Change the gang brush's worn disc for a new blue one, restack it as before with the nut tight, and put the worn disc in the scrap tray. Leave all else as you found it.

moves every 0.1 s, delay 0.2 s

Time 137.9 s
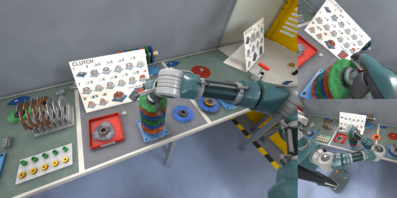C549 R505614348503600504464497593096t515470612i521624612m504624614r488624610l471619591e593567302 E497549

R499465499e500480502
R499452500
R504444502
R522454509
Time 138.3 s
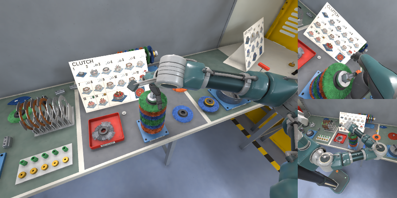C549 R505602348502600505464496593096t515470612i521624613m504624614r488624610l471619591e593562303 E497549

R542470517
R555486522
R560496525499500500500e529501469
R560500526e525502472
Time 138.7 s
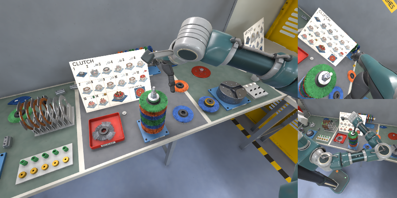C549 R517585353502600505464496593096t515470612i521624613m504624614r488624610l471619591e599554298 E497549

R559500526e521503473
R559502525e517504478
R560505525e514503482
R559511525
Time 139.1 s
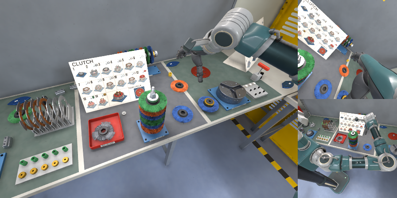C549 R547585367502600505464496593096t515470612i521624613m504624614r488624610l471619591e611556284 E497549

R558518524
R554527522500499499500
R549534521
R542543518
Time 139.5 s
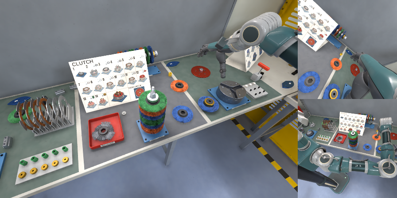C549 R572593378502600505464496593096t515470612i521624613m504624614r488624610l471619591e614558280 E497549

R535551514
R526558510501500500500e496516504
R519562507
R511564504
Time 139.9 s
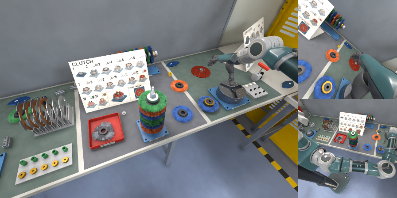C549 R588614385502600505463496593096t515470612i521624613m504624614r488624610l471619591e613565280 E497549

R505565501
R501559499500499500500
R498550498
R497536498
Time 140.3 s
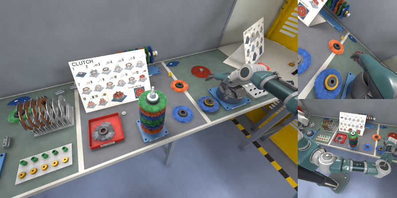C549 R593642387502600505463496593096t515470612i521624613m504624614r488624610l471619591e609575283 E497549

R498524498
R499511498
hold
hold
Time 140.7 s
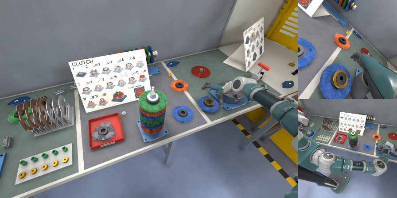C549 R593654387502600505463496593096t515470612i521624613m504624614r488624610l471619591e606581285 E497549

hold
hold
R499498499
hold
R498498499
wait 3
R498507498e496503503
R497516498e493507505
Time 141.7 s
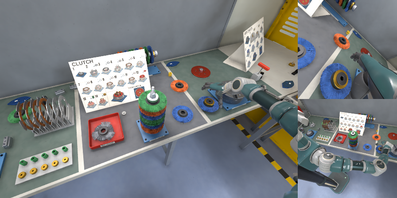C549 R592653387502600505463496593096t515470612i521624613m504624614r488624610l471619591e606581285 E497549

R497523498e490513505
R497527498e488516505
R497523498
R498516498
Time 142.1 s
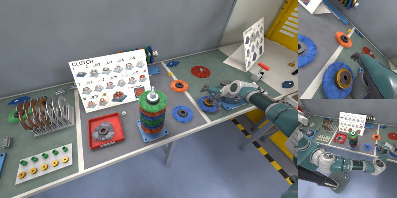C549 R592661387502600505463496593096t515470612i521624613m504624614r488624610l471619591e602585287 E497549

R499507498
hold
hold
Rt500503502i500496503m500497503r500496503l501497503
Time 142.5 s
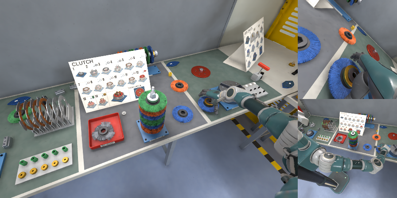C549 R592668387502600505463496593096t515470612i521624613m504624614r488624610l471619591e601588287 E497549

Rt500508505i500491507m500492506r500490507l501492507
Rt500512507i500487508m500487508r500487509l501488509
Ri500486509m500487508r500487508l500489508
Rt500500501i500498501m500488506r500494503l500495504
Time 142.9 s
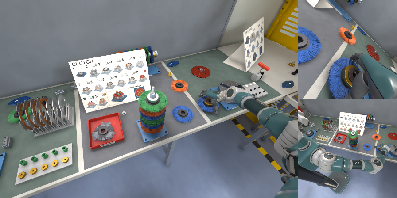C549 R592668387502600505463496593096t515475616i521617618m504616620r488615617l472611598e601588287 E497549

R499500498t500500499i499495502m500501498l499500500
Rt500508503i499493502m500502497r500501499l500501499
Rt500513505i499491503m500501497r500499500
Rt500511504m500498500r500498501
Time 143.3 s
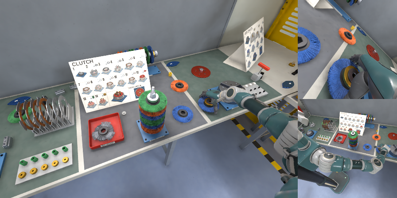C549 R592668387502600505463496593096t515476617i521615619m504614621r488610620l472604602e601588287 E497549

Rt499512504i500486506m500493503l499500500
Rr500496501
Rt497510503
hold
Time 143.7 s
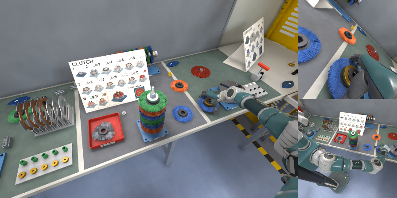C549 R592668387502600505463496593096t516480619i522616619m504614622r488610620l472602604e601588287 E497549

R499499499
R499493499
R499486499
R499473499t497509502i499485505
R499463498
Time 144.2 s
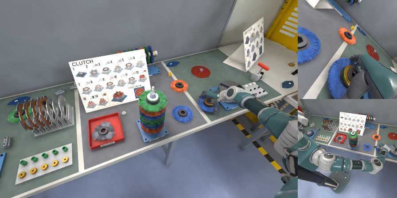C549 R592666387502600505463496593096t516480619i522616619m504614622r487610620l472602604e602587287 E497549

R499453498
R499449498e512477496
R499448499e511475495
R498449499t496508502r501496501
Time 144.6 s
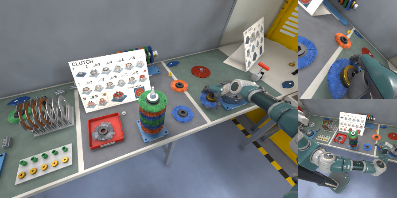C549 R592650386502600505463496593096t516480619i522615619m504614622r487610620l472602604e608577283 E497549

R497449498
R495448498500501500500
R491449496
R488450494
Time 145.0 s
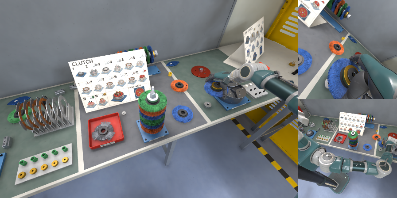C549 R591629386502600505463496593096t515480619i522615619m504614622r487610620l472602604e612568281 E497549

R484452492
R480454491e502483500
R475457489t497507502i498485505m501494501r501495502e502484498
R469459486
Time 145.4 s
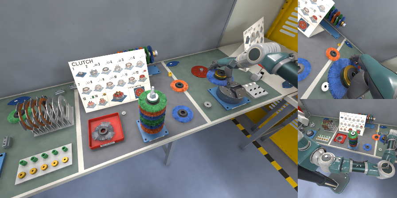C549 R586608384502600505463496593096t515480619i522615619m504614622r487610620l472602603e614562279 E497549

R460463482500500499500
R452465479r501494502
R444471475
R441479473
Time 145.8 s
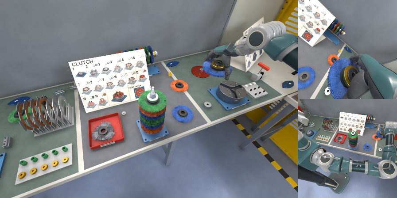C549 R571592377503600505463496593096t515479619i522615620m504613622r488609621l472602603e614557280 E497549

R439487473500500500500
R438492473e489496516
R437496472e485493520
R438498472500500501500t497508502m501495501r502493502
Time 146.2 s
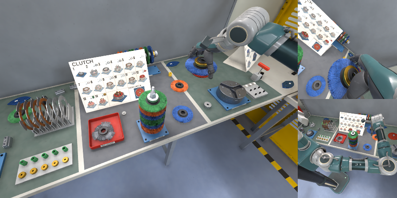C549 R546585366503600505463496593096t515479619i522614620m504613622r488609621l472602603e610555286 E497549

R438498472
R439500473500500500500
R447506476
R459513481e479503519
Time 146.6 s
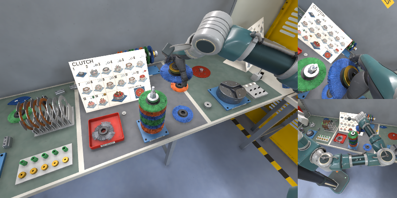C549 R520584355502600505463496593096t515479618i522614620m505613622r488609621l472602603e600554297 E497549

R477518488e488506510
R491517494e496507504
R498511497e500506499
Re502503499
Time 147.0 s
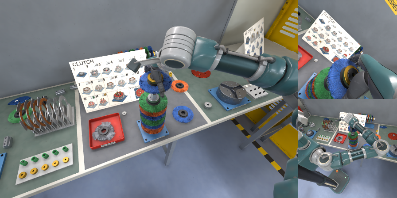C549 R506591348503600505464496593096t515479618i522614620m505613622r488609621l472602603e594556303 E497549

hold
hold
hold
hold
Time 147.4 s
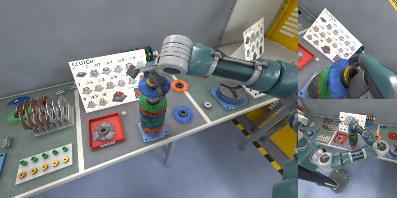C549 R505593348502600505463496593096t515479618i522614620m505613622r488609621l472602603e593556303 E497549

R499499499
hold
R499499499
hold
Rt498508502i498486505m500496500r501493502
hold
R498503499
R497510500
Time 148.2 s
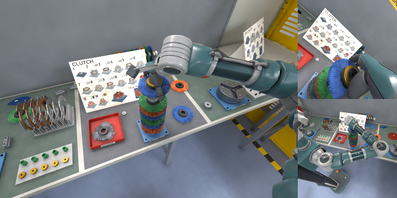C549 R505593348503600505463496593096t515479618i522614620m505613621r488608621l472602603e593557303 E497549

R498514500
R498513499
R499510498
R499508498
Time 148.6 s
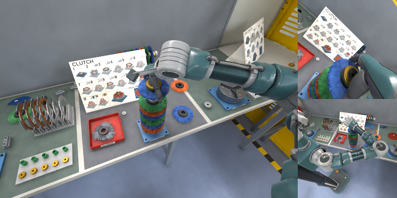C549 R505598349503600505463497593096t515479618i521614620m505613621r488608621l472602603e593559303 E497549

R499507498501500500500
R499508498
R499508499
R499508499
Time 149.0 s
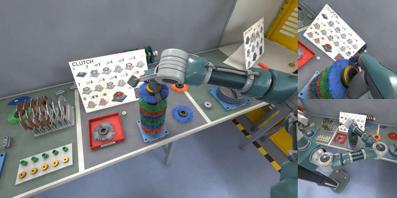C549 R505602348502600505463496593096t515479618i521614620m505613621r488608621l472602603e593562302 E497549

R499507500e502500499
R499502499
hold
Rt496507502r501493502
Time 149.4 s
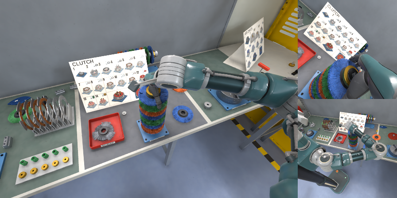C549 R505605348503600505463496593096t516479618i521614620m505613621r488608621l472602603e593562302 E497549

hold
R499500499
R499503499
R499505499
R499505499
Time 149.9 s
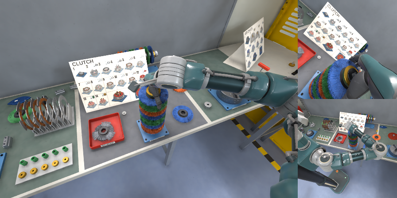C549 R505606348503600505463496593096t516478618i521614620m505613621r488607622l472602603e593563302 E497549

R499504499
hold
hold
R499499499t495508502i499487504m500497501
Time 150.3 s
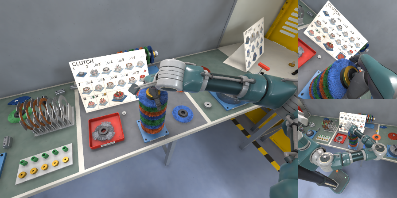C549 R505608349502600506463496593096t516478618i521614620m505612621r488607622l472602603e593563303 E497549

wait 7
Rt498506502i499492503m500498500r501496501
R499500499t499502501i500498501m500499500r500499500l500501500
Rt500499500i500501500m500501500r500501500
R499500499t499499499i500501499m500501499r500501499
Rt500498499i500501499m500502499r500502499l500502499
Rt499498498i500501498m500503498r500502498l500502499
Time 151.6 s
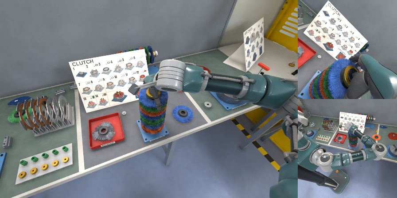C549 R505608349503600506464496593096t516476617i522616619m505614621r488609621l472603603e593563303 E497549

R499500499t498495496i500507495m500507495r500508495l500507496
Rt497493495i499508494m500508494r500512492l501509493
Rt499494495i499505496r500509494l500512490
Rt501499499r500507495
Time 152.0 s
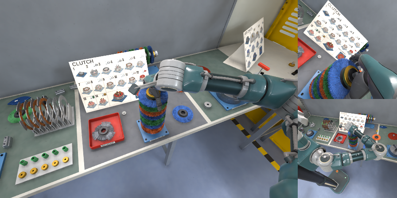C549 R505608349503600505464496593096t514472614i522620615m505619617r487615617l472607600e593564302 E497549

hold
Rt501502502r500502498l499504496
R499499498l499504496
hold
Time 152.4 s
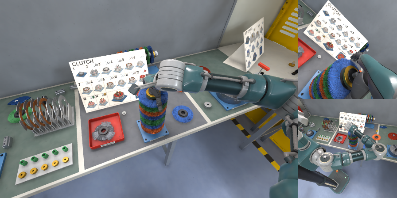C549 R505608348503600505464496593096t515469612i521623613m505623614r487624611l472616593e593564302 E497549

R499499499
hold
hold
R499493499t500504502i500497503m499497503r500497502l500496504
R499485499t500508505i500492507m499491507r500491506l500491508
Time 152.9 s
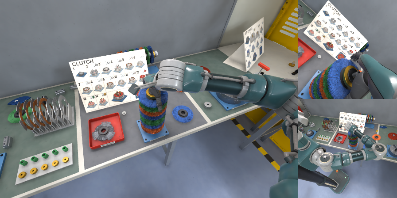C549 R505608348503600505463496593096t515470613i521623613m505623614r487624610l471619591e593563302 E497549

R499475499t500512507i500488508m500488508r500489508l500488509
R500466499i500485508m500487507r500489507l501489508
R506457502i500485506m500487505r500489506l501491506
R516453507t500503502i500488504m500488503r500488503l500492505
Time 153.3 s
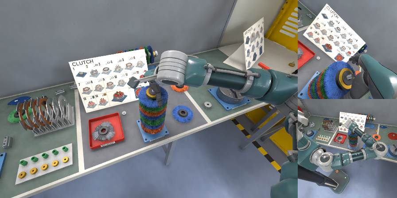C549 R505598348503600505463496593096t515481619i521611622m504611623r487613618l472606601e593559303 E497549

R535468515499500500500t500506503i500492502m500490501r500489502l500493504e521486482
R551487521t500508504i500491501m500489500r500489500l500492504e531495472
R560498525499500500500t500512503i500488500m500488500r500488500l501490504
R560500525499500500500t500511502i500490500m500488500r500488500l500491502
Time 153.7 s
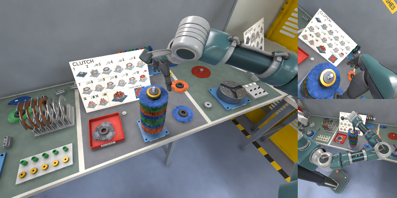C549 R519584355502600505463496593094t515487623i521596626m504596625r488598622l472596607e602553296 E497549

R558500525499500500500t500513501i500497500m500495500r500495500l500496501
R558501525i500496500m500497500r500496500l500498500
R558504525499500500500t500506499
R558509525t500501500i500501500l500499500e510502487
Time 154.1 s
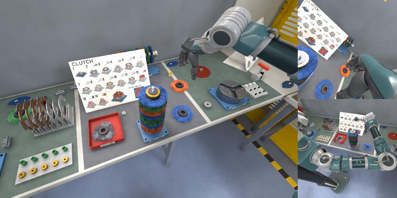C549 R545585367502600503463497593068t515503625i521587626m504586625r488587621l472588609e610555285 E497549

R557516524t500503500i500499500m500498500r500499500
R555522523500500500500t500500499m500499500
R550532521499500501500t500502500
R544541519t500500499i500500499
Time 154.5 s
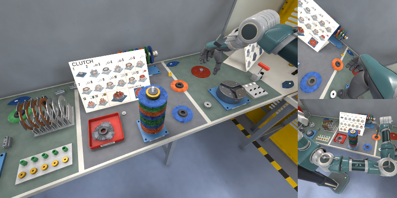C549 R570591378501600502463498593063t515506625i521585626m504584625r488585621l472587609e613558281 E497549

R536549515t500508500i500497500m500498500
R529554511500500500500t500502500i500501500m500501500
R521559508t500501500i500501500m500501500e493518507
R513562505
